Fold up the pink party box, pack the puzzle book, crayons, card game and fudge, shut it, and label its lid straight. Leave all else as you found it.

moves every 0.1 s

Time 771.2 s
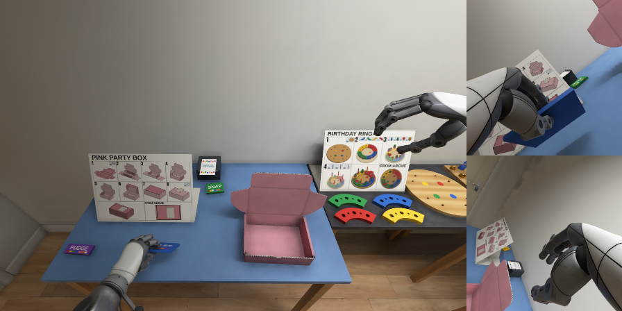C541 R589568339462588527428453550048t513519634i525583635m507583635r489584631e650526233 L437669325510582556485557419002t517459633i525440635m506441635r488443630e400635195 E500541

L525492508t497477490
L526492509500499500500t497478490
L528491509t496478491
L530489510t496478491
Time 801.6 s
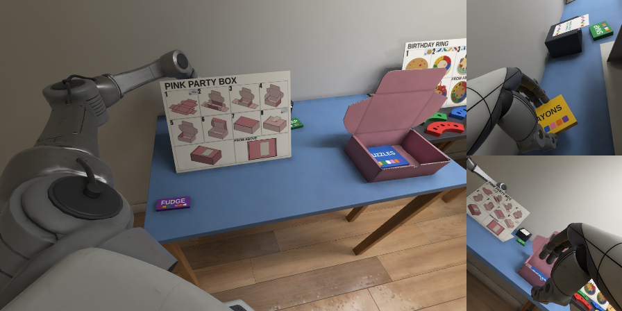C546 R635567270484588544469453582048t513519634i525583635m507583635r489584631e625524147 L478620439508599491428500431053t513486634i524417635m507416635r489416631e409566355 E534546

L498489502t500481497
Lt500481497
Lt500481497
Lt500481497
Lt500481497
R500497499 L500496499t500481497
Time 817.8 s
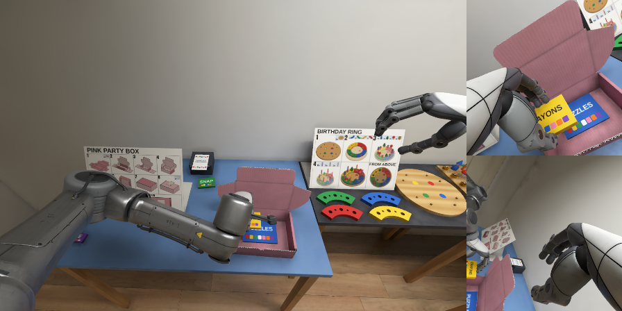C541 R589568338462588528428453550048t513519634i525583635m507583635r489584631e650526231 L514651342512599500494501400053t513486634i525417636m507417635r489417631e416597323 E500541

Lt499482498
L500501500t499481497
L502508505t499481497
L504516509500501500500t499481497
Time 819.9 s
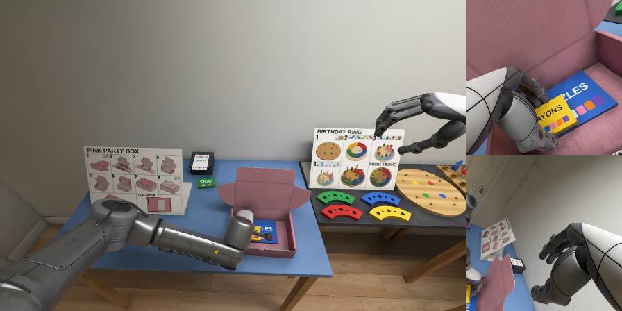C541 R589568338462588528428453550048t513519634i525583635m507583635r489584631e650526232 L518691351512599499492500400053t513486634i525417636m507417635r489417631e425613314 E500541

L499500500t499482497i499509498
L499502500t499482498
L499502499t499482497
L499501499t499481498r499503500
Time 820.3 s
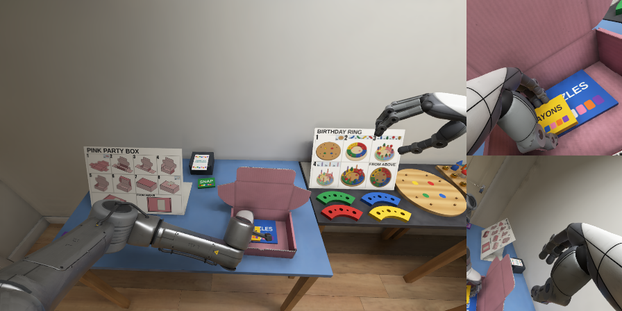C541 R589568338462588528428453550048t513519634i525583635m507583635r489584631e650526232 L518692351512599499492500400053t513486634i525417635m507417635r489417631e425614314 E500541

L498501499t499481498
L498502500t499481498
L499502500t499482497
L499502500t499482497
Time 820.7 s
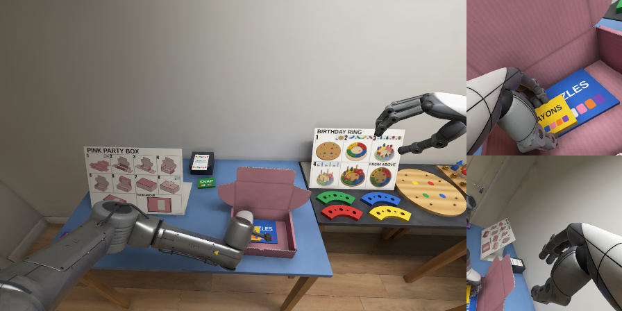C541 R589568338462588528428453550048t513519634i525583635m507583635r489584631e650526232 L517693351512599499492500400053t513486634i525417635m507417635r488417631e425614314 E500541

L499502499t499482497
L499499499t499481498
Lt499481498m500504499
Lt499481498
Lt499481497r501504499
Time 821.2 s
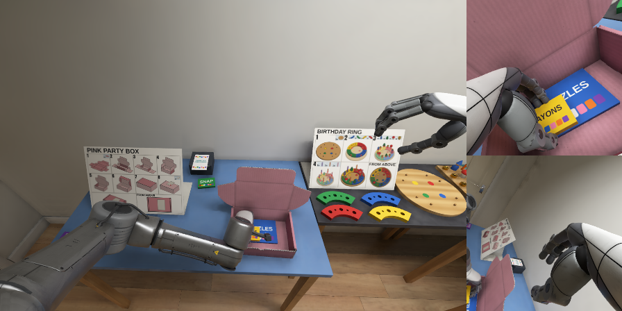C541 R589568338462588528428453550048t513519634i525583635m507583635r489584631e650526232 L517693351512599499492500400052t513486634i525417635m507417635r489417631e425614314 E500541

Lt499481497
Lt499481497
Lt499481497i499509499r500503500
L500498499t498481497
Lt498482497
Lt498482498r500504499
L499499499t498482498
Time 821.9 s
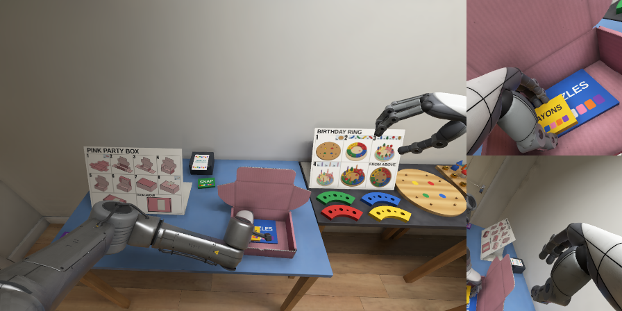C541 R589568338462588528428453550048t513519634i525583635m507583635r489584631e650526232 L518693351512599499492500400053t513485634i525417635m507417635r489417631e425614314 E500541

Lt498482498
Lt498482498
Lt499491499i500505500m500502500r500502500
Lt500500499i500501500m500501500r500500501
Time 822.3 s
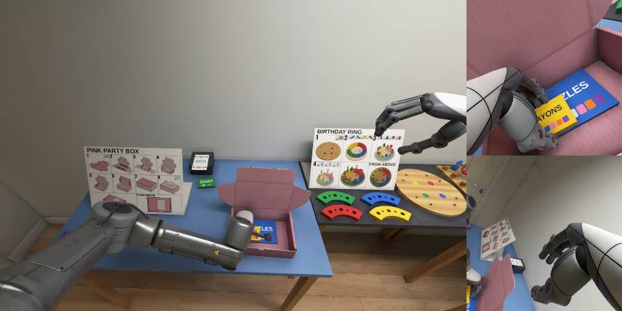C541 R589568338462588528428453550048t513519634i525583635m507583635r489584631e650526232 L518693351512599499492500400053t513486634i525417636m507416635r489417631e425614314 E500541

Lt500501500i500499500m500499500r500499500
hold
Lt500500501i500499500m500498500r500499499
Li500499500r500498500
Lt499504500i500495500m500495500r500495500
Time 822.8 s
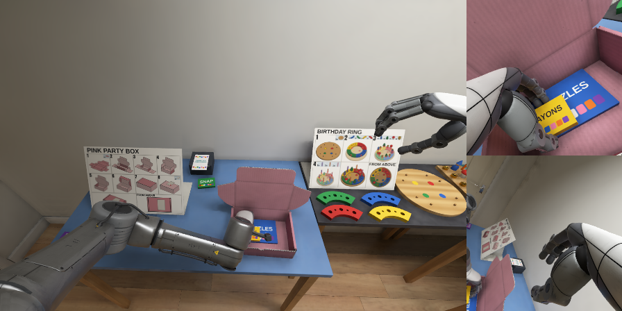C541 R589568338462588528428453550048t513519634i525583635m507583635r489584631e650526232 L518693351512599499492500400058t512488634i525415635m507414635r489415631e425614314 E500541

Lt499506499i500491500m500491500r500490500
Lt499505499i500492500
Lt500501500i500495500
hold
hold
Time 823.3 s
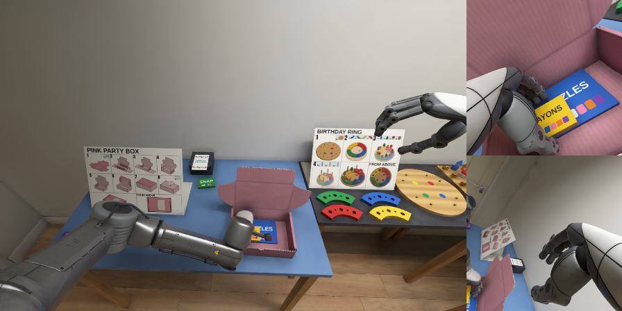C541 R589568338462588528428453550048t513519634i525583635m507583635r489584631e650526232 L518693351512599499492500400070t512492634i525406636m507406635r489405631e425614314 E500541

hold
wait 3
L499493499
L499481498
L499472498
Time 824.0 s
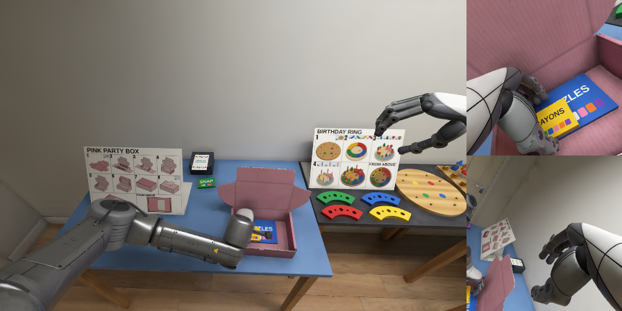C541 R589568338462588528428453550048t513519634i525583635m507583635r489584631e650526232 L517688351512599499492500400070t512492634i525406636m507406635r489405631e424613314 E500541

L499469499e496484511
L499468499e496482512
L497468498e494484510
L488471497500501500500e487484507
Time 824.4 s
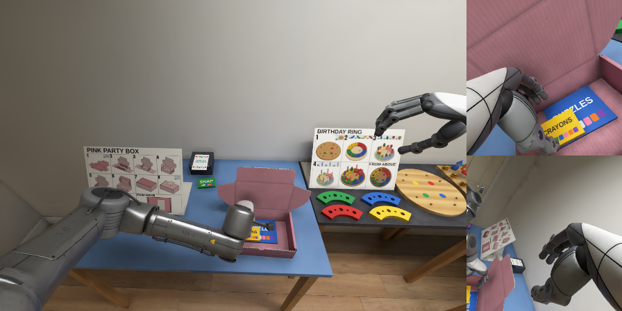C541 R589568338462588528428453550048t513519634i525583635m507583635r489584631e650526231 L517674350512599499492500400070t512492634i525406636m507406635r489405631e421606318 E500541

L476477498500503501500
L465485500500503502500
L460493500500503502500
L458497499500503502500e464485493
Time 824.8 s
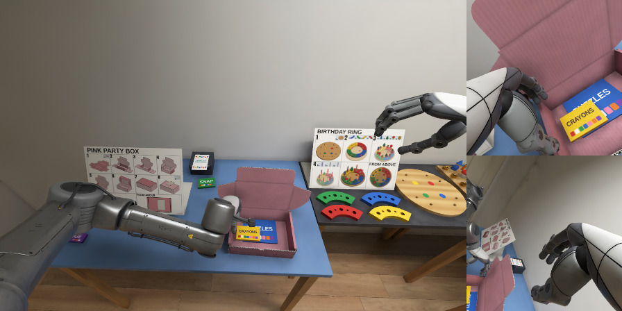C541 R589568338462588528428453550048t513519634i525583635m507583635r489584631e650526232 L502669351510600499487501401070t512492634i525406636m507406635r489405631e408600318 E500541

L457498498500503502500e464483492
L458498501500503502500e465483490
L460500505500503502500e469484490
L463501508500503502500e474485491
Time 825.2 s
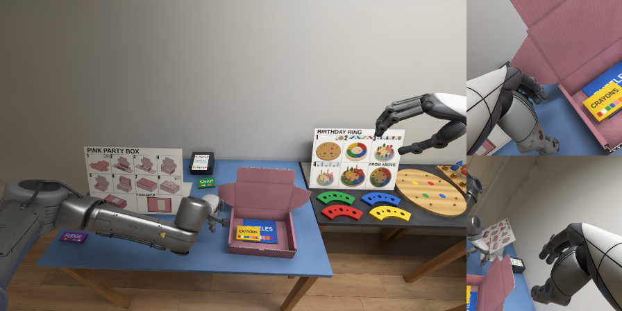C541 R589568338462588528428453550048t513519634i525583635m507583635r489584631e650526232 L484669352506600499483501402070t512492634i525406636m507406635r489405631e393593314 E500541

L467502510500502503500e479487492
L469502511501501503500e483488493
L470503510501501503500e484489493
L471503510e486489494
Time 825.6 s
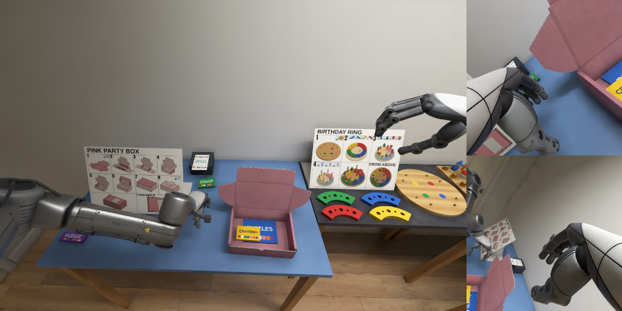C541 R589569338462588528428453550048t513519634i525583635m507583635r489584631e650526231 L471670357502600500480501402070t512492634i525406636m507406635r489405631e385588310 E500541

L474501510500501502500
L481500507500501502500
L490500503
hold
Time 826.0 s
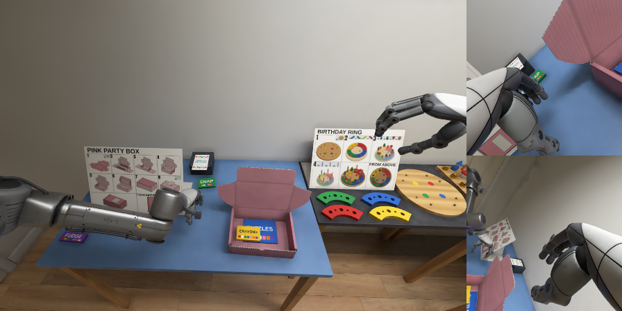C541 R589568338462588528428453550048t513519634i525583635m507583635r489584631e650526231 L464671360500600500479500402070t512492634i525406636m507406635r489405631e381585309 E500541

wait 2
Lt500502500i499497500m499505499r500501500
Lt499507501i497491501m498523490r499517496
Lt498513500i494487500m499539470r499543478
Lt498514499i494489499m501538457r500548452
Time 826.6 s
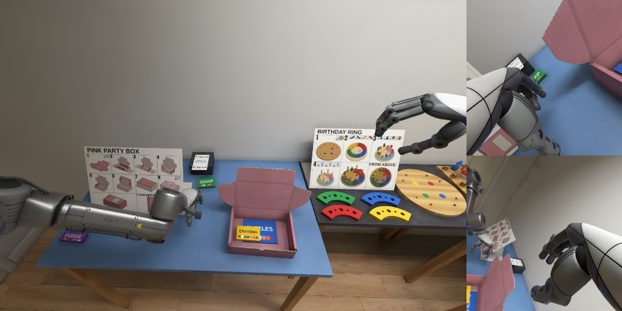C541 R589568338462588528428453550048t513519634i525583635m507583635r489584631e650526231 L464671360500600500479500402070t510500635i522396636m504432622r488428624e381585309 E500541

Lt499510498i495492498m503521459r501529449
Lm502507477r501508466
Lm500501491
Lm500500497r501500496
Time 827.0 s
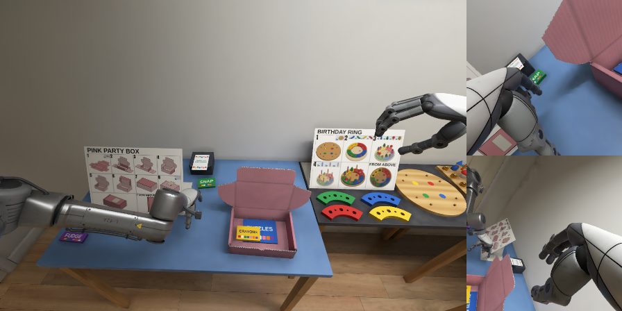C541 R589568338462588528428453550048t513519634i525583635m507583635r489584631e650526231 L465671360500600500479500402073t509510633i517388634m507453582r489457573e381585309 E500541

hold
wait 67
Lt500497501i503498500m499505499r500504499
Lt502484502i507493498m499501493r500501494
Lt504473503i508493498m499501493
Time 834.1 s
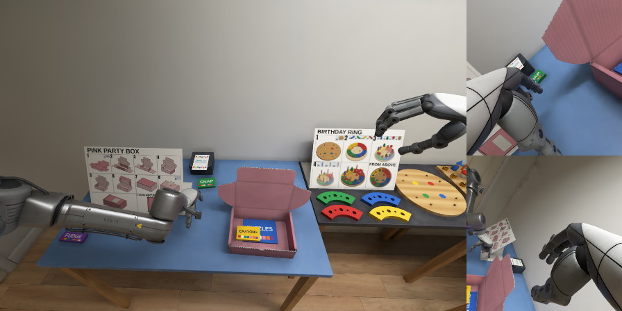C541 R589568338462588528428453550048t513519634i525583635m507583635r489584631e650526231 L465671360500600500479500402065t510500635i522384633m506455576r489459568e381585309 E500541

Lt504471502m500501493r500500494
Lt504475499m500502495
Lt503483498
hold
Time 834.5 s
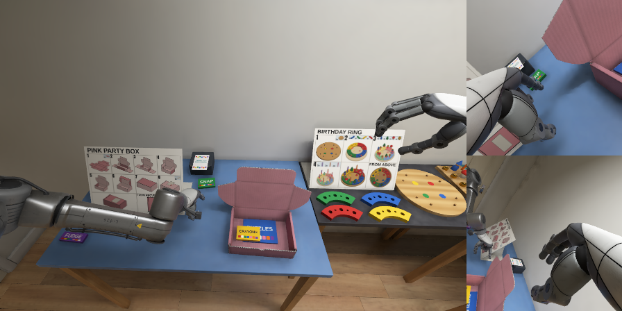C541 R589568338462588528428453550048t513519634i525583635m507583635r489584631e650526231 L465671360500600500479500402036t515470634i525380632m506456570r490459564e381585309 E500541

hold
hold
hold
L500498510
L501497522501499501500
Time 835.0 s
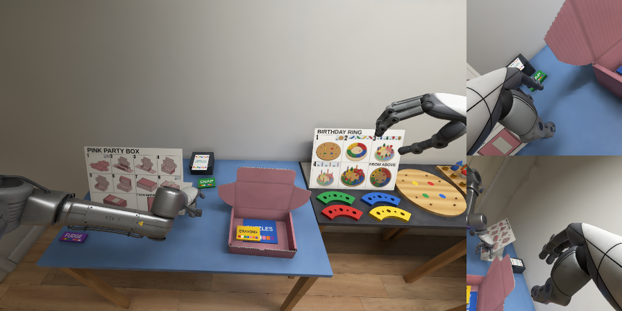C541 R589568338462588528428453550048t513519634i525583635m507583635r489584631e650526232 L465670363500600500480500402034t515468634i525380632m506456570r490459564e382585309 E500541

L501498526
L500499527500498501500
L499498529e514495513
L500497531501498501500e515494514
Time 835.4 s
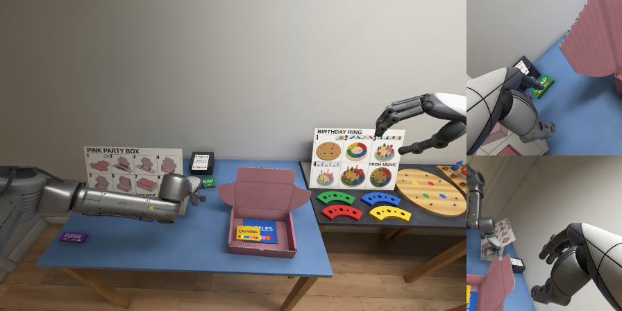C541 R589568338462588528428453550048t513519634i525583635m507583635r489584631e650526231 L465670376498600500482500402034t516468634i525380632m506456570r490459564e387583314 E500541

L499496532501498501500e516496513
L499496533501498501500e517497512
L500498535501498501500e520498513
L502499535501498501500e523500514
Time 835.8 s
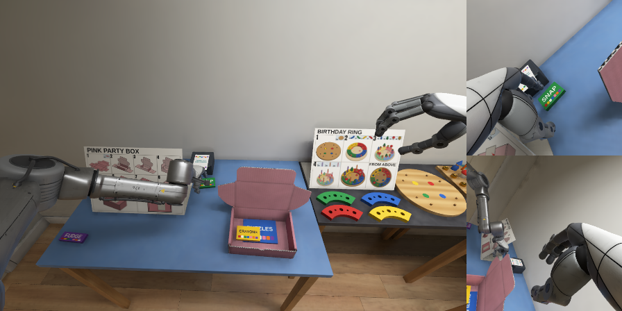C541 R589568338462588528428453550048t513519634i525583635m507583635r489584631e650526231 L466669391497600500485500401034t516468634i525380632m506456570r490459564e394581319 E500541

L505500533501496502500e528502515
L508500531502494504500e534503515
L509503528502493505500e537506514
L509504526501493505500
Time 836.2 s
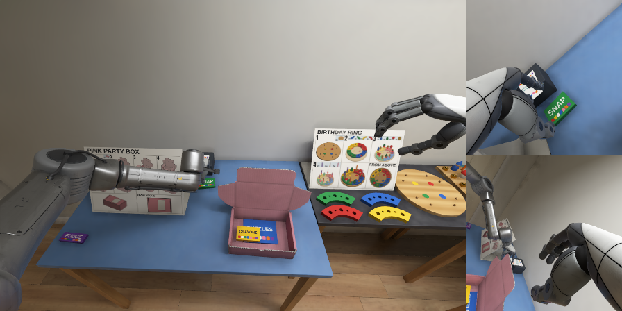C541 R589569338462588528428453550048t513519634i525583635m507583635r489584631e650526231 L469671405491600500494500400034t516468634i525380632m506456570r490459564e407582325 E500541

L508504524501494505500
L507502521502495504500
L504500512501497503500
hold
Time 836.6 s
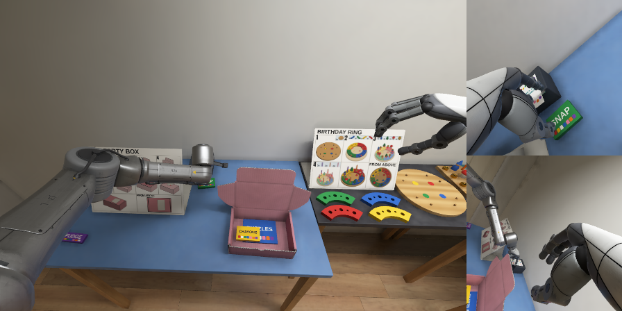C541 R589569338462588527428453550048t513519634i525583635m507583635r489584631e650526231 L471672413486599500500500400034t516468634i525380632m506456570r490459564e419585328 E500541

hold
L498500498501500500500
hold
hold
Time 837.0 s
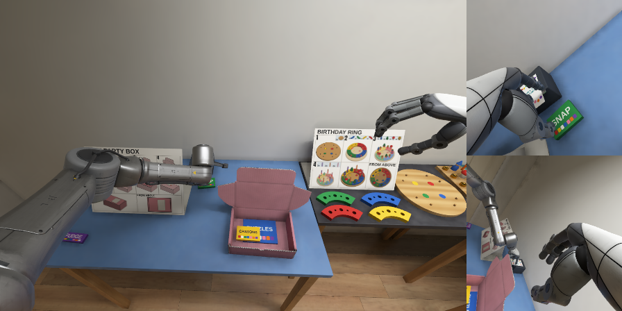C541 R589569338462588528428453550048t513519634i525583635m507583635r489584631e650526231 L471672413486599501500501400034t516468634i525380632m506456570r490459564e420585329 E500541

L499505499
L499511499500499500500
L499514499500499499500
L498514499500499499500
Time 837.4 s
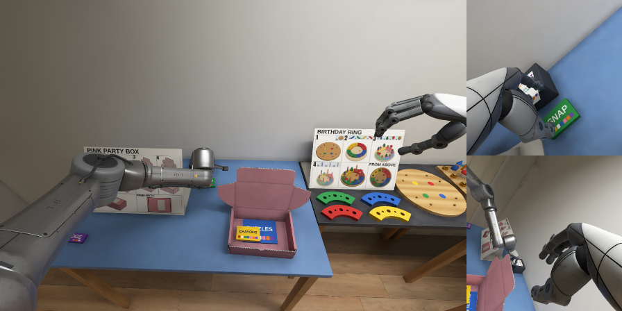C541 R589569338462588528428453550048t513519634i525583635m507583635r489584631e650526231 L471677413487599500501500400034t516468634i525380632m506456570r490459564e421588328 E500541

L497516499
L496517500500499500500e512511499
L495517501
L496516501
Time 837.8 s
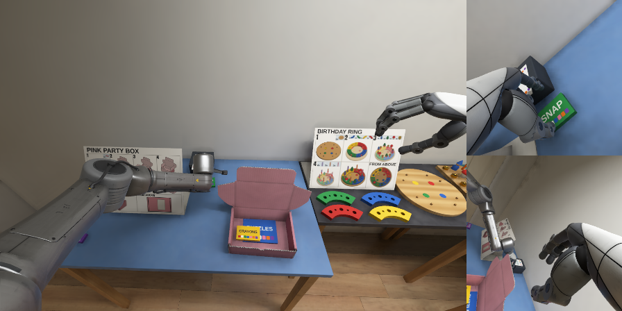C541 R589568338462588528428453550048t513519634i525583635m507583635r489584631e650526231 L470684414487599499502500400034t516468634i525380632m506456570r490459564e425592327 E500541

L495515500
L495514500
L496513500
L496511500
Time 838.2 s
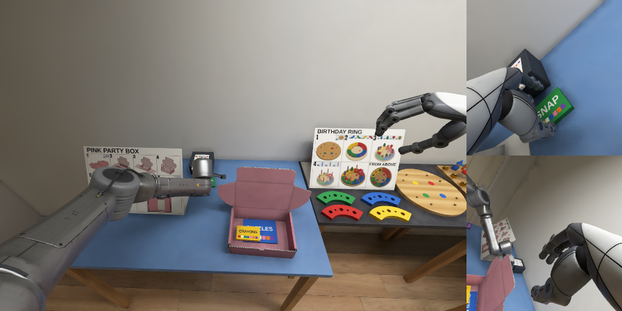C541 R589568338462588528428453550048t513519634i525583635m507583635r489584631e650526231 L468691414487599499502499400034t516468634i525380632m506456570r490459564e428597325 E500541

L498506500
hold
hold
L498498498
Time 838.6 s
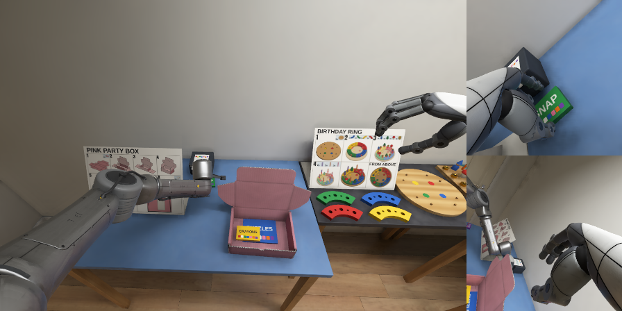C541 R589568338462588528428453550048t513519634i525583635m507583635r489584631e650526231 L468692415487599499502500400034t516468634i525380632m506456570r490459564e430599324 E500541

hold
hold
hold
L499501498
L499504498
